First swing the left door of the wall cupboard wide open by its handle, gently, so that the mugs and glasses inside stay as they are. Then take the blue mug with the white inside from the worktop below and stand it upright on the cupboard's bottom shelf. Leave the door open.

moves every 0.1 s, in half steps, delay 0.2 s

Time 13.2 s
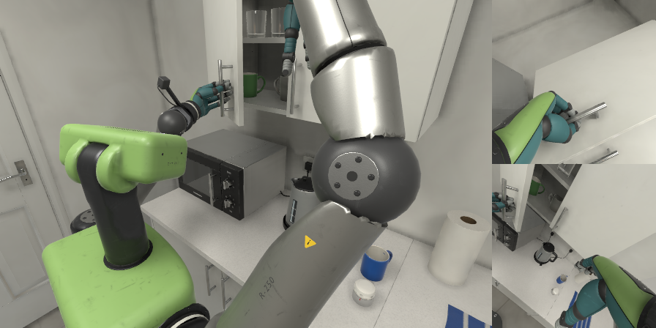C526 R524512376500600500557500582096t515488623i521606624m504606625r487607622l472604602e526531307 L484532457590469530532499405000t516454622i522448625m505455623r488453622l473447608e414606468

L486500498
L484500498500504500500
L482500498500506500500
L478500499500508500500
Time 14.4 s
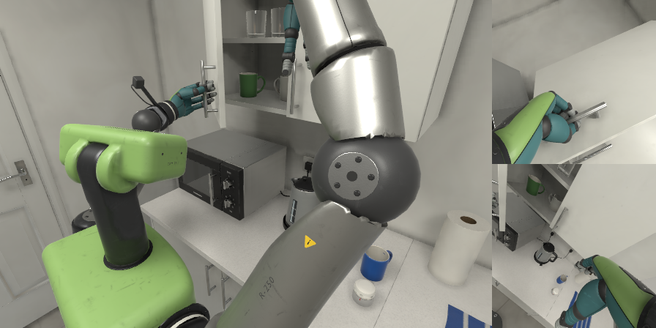C526 R524512376500600500557500582096t515488623i521606624m504606625r487607622l472604602e526531307 L471532455594470518518499402000t516454622i522448625m505455623r488453622l473447608e398610467

L466500501500510500500
L466500503500510500500
L466502505500510500500
L466502505500510500500
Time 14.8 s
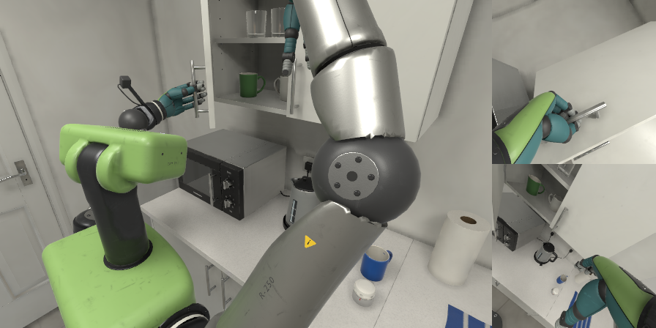C526 R524512376500600500557500582096t515488623i521606624m504606625r487607622l472604602e526531307 L464532454595469511511499401000t515454622i522448625m505455623r488453622l473447608e389613466

L466500505500510500500
L466502505498512500500
L466502505498512500500
L466500505500510500500
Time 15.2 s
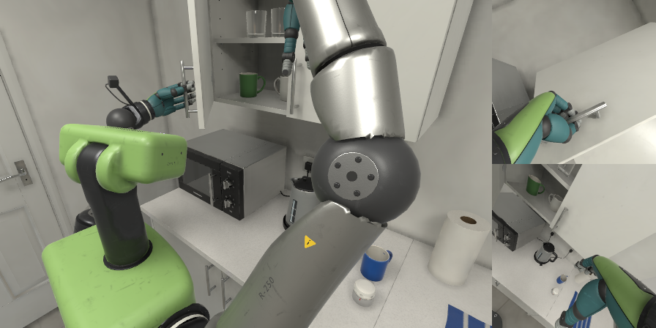C526 R524512376500600500557500582096t515488623i521606624m504606625r487607622l472604602e526531307 L457532454595469504504499400000t516454622i522448625m505455623r488453622l473447608e380617463

L466500507500510500500
L466500507500510500500
L466500507500510500500
L468500509500510500500
